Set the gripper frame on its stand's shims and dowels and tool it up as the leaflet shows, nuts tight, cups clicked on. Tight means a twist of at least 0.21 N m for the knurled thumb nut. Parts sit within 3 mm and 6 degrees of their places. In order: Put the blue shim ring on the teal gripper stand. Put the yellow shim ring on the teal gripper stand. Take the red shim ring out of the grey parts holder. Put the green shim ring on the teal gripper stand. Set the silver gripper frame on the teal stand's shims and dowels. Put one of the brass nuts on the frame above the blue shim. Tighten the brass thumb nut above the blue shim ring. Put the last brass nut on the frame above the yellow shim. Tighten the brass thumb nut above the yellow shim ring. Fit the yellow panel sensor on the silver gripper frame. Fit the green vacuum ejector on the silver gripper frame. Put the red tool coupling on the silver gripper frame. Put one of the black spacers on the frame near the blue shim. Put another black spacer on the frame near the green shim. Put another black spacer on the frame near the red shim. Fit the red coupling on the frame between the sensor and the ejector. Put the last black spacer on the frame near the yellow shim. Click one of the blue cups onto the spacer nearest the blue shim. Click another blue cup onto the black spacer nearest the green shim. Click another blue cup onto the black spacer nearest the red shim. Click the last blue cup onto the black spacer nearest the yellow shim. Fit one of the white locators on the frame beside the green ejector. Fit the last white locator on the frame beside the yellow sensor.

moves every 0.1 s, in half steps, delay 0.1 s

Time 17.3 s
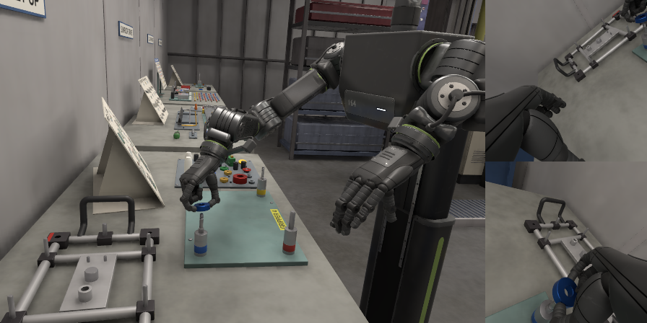C516 R483579424512598484426498433018t513517591i514559592m506537557r492535551l482534546e518545518 L548555372500600500594500534081t513510603i518411604m503410605r489410602l476412586e645507367

R501518502
R501520504
R501526504
R501534504
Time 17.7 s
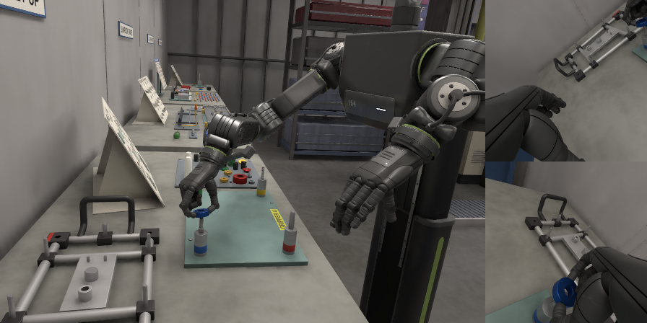C516 R482583424512598484426498433018t513517591i514559592m506537557r492535551l482534546e519546518 L548555372500600500594500534081t513510603i518411604m503410605r489410602l476412586e645507367

R501538502
R501538504e505504496
R501532502500500500500
R501526504
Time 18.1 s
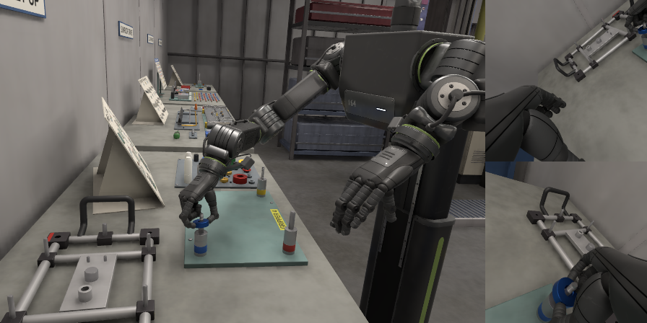C516 R482590424512598484426498433018t513517591i514559592m506537557r492535551l482534546e521548518 L548555372500600500594500534081t513510603i518411604m503410605r489410602l476412586e645507367

R501516502
hold
hold
R501500504
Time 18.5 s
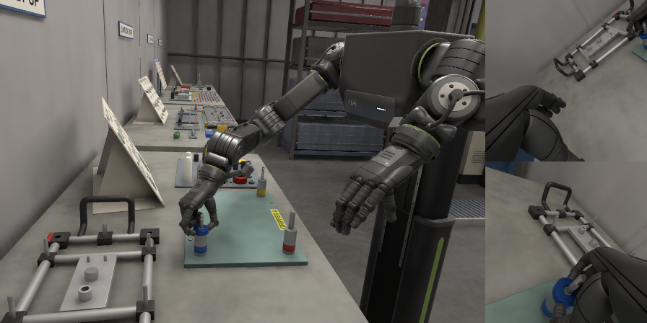C516 R482593424512598484426498433018t513517591i514559591m506537557r492535551l482534546e521548517 L548555372500600500594500534081t513510603i518411604m503410605r489410602l476412586e645507366

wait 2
R501498502
R501496502i500499500
R501488502t500499500i500501500
R501476502t500498500
R501464504t500497500i500502500
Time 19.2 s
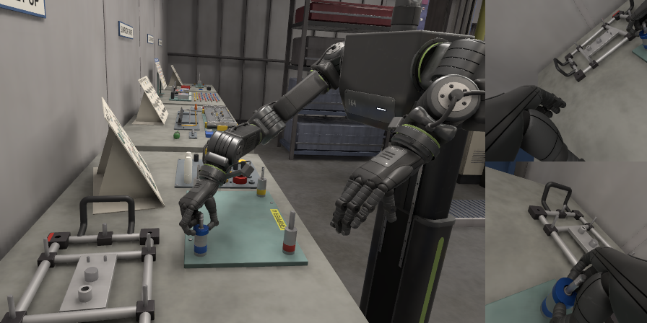C516 R482592424512598484426498433019t513516591i514560592m506537557r492535551l482534546e521548518 L548555372500600500594500534081t513510603i518411604m503410605r489410602l476412586e645507366

R503456508t500497500i500503500
R504458524502498499500t499496500i499506500m500500501r500500501l500500501
R508466546503498501500t499498500m500500503r500500502l500499502
R512476574504496501500t500499500m500500504l500499503
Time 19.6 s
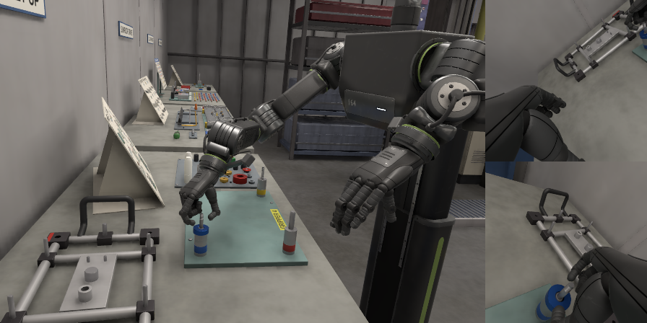C516 R483586425512598484426498433024t513513591i514563592m506537558r492535551l482534546e520547519 L548555372500600500594500534081t513510603i518411604m503410605r489410602l476412586e645507366

R515482595505496502500r500500502
R518486615507494502500r500500502
R520490627509494501500m500500501l500500501
R521492635509494501500e503490622
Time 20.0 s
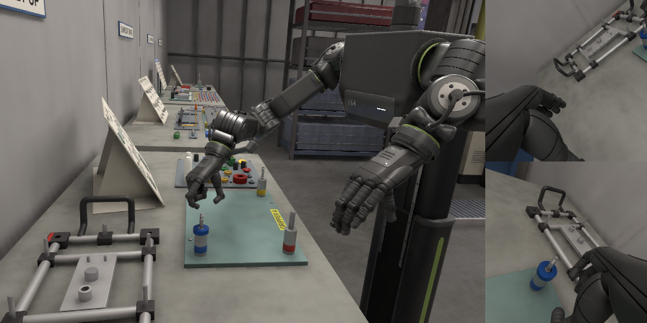C516 R485582439511599487428499431027t513512591i513566592m506537561r492535554l482533549e519548533 L548555372500600500594500534081t513510603i518411604m503410605r489410602l476412586e645507367

R521494637509494501500r500499501
R522496639509494501500
R521498637509494501500l501500501
R521500637511492500500
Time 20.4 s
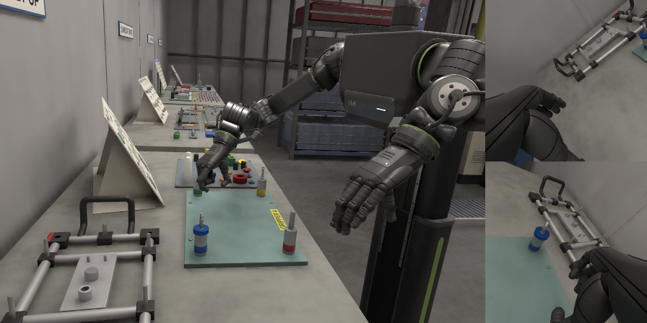C516 R488581462509599492430501429027t513512591i513566592m506537562r492534555l482533549e520546555 L548555372500600500594500534081t513510603i518411604m503410605r489410602l476412586e645507367

R521500637511492500500
R521502637510494503500
R522502639510494503500
R522504639509494501500
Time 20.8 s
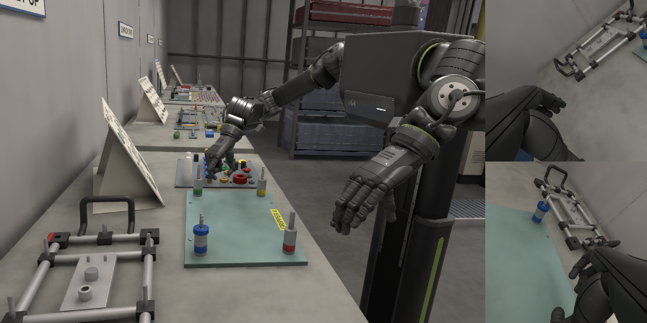C516 R492581489507600498433504426027t513512591i513566592m506537562r492534555l482533550e529537581 L548555372500600500594500534081t513510603i518411604m503410605r489410602l476412586e645507367

R521504637509494501500
R521506637509494501500
R521506637510494503500
R519506637510494503500
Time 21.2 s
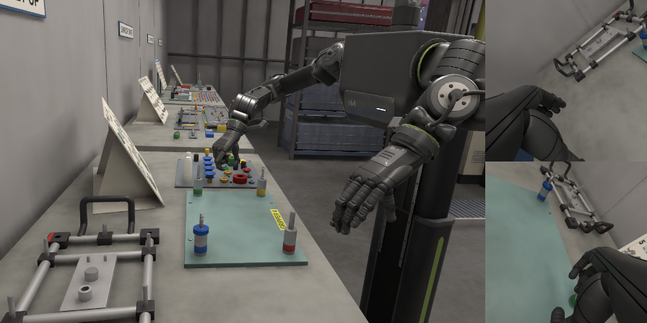C516 R495582510506600503435506424027t513512591i513566592m506537562r492534555l482533550e536525595 L548555372500600500594500534081t513510603i518411604m503410605r489410602l476412586e645507366

R521506635509494501500
R521508635509494501500
R521508635509494501500
R521510635510494503500
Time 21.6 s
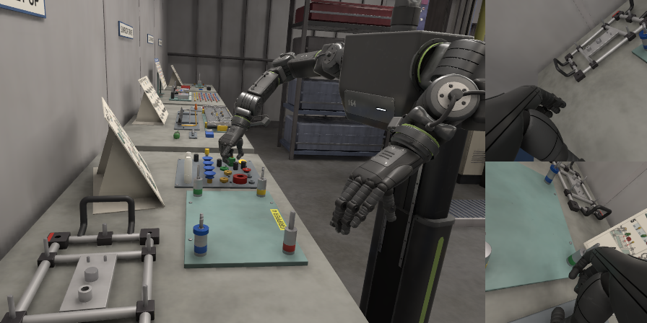C516 R498584536504600509438509422027t513512591i513566592m506537562r492534555l482533550e547499606 L548555372500600500594500534081t513510603i518411604m503410605r489410602l476412586e645507366

R521512635510494503500
R522514632510494503500e523420498
R522514632510494503500e523438498
R521514635510494503500
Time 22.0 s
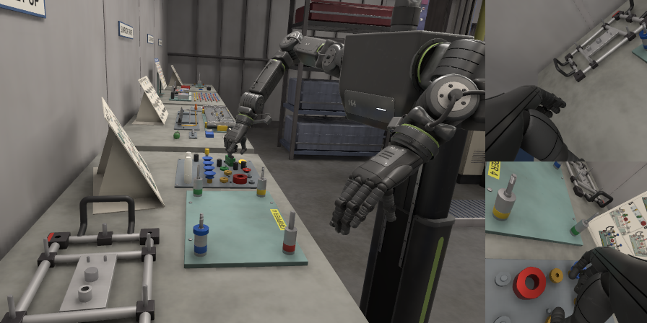C516 R501586557502599513441512420027t513512591i513566592m506537562r492534555l482533550e551487606 L548555372500600500594500534081t513510603i518411604m503410605r489410602l476412586e645507366

R517516636510496503500
R519522636508494504500
R521526630508494504500
R524530619508494504500
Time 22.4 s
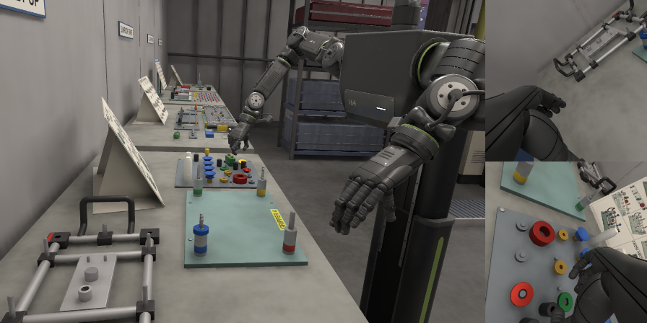C516 R504588580500598519443515420027t513512591i513566592m506537562r492534555l482533550e559484609 L548555372500600500594500534081t513510603i518411604m503410605r489410602l476412586e645506366

R520534603507494502500
R514536582507494502500
R510536558
R506530534505498502500
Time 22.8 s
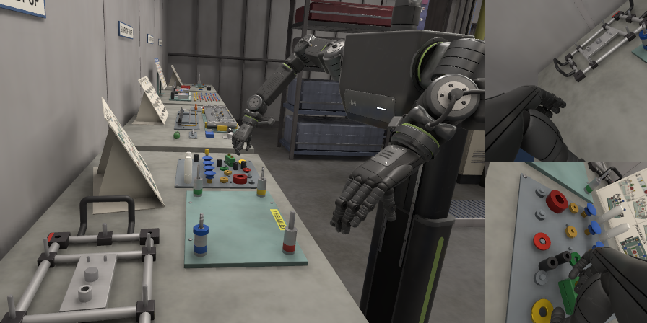C516 R507595601497597522446517418027t513512591i513566592m506537562r492534555l482533550e566492611 L548555372500600500594500534081t513510603i518411604m503410605r489410602l476412586e645506366

R504524516
hold
hold
hold
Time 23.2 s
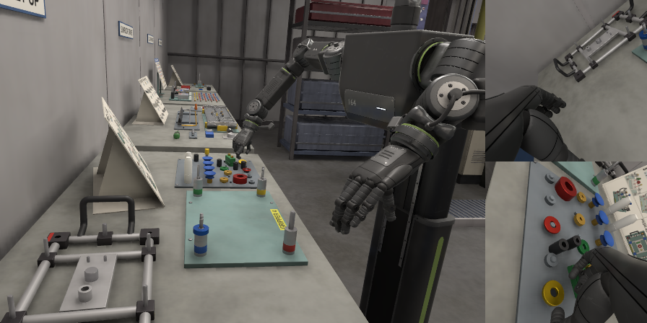C516 R507599604496597524446518418027t513512591i513566592m506537562r492534555l482533550e565494611 L548555372500600500594500534081t513510603i518411604m503410605r489410602l476412586e645506366

hold
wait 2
R503500497
hold
hold
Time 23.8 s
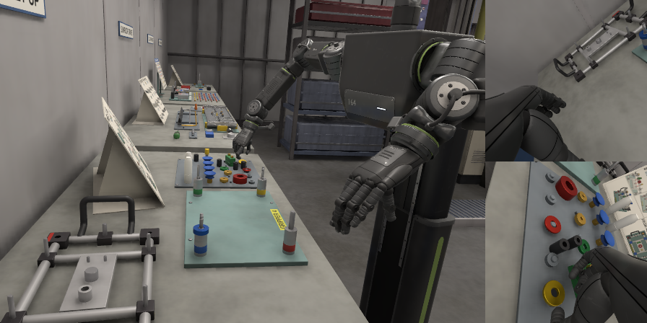C516 R508599604496597524446518418027t513512591i513566592m506537562r492534555l482533550e565494611 L548555372500600500594500534081t513510603i518411604m503410605r489410602l476412586e645506366

hold
R501504497
R501510496499498503500
R499520496499498504500
R499524498
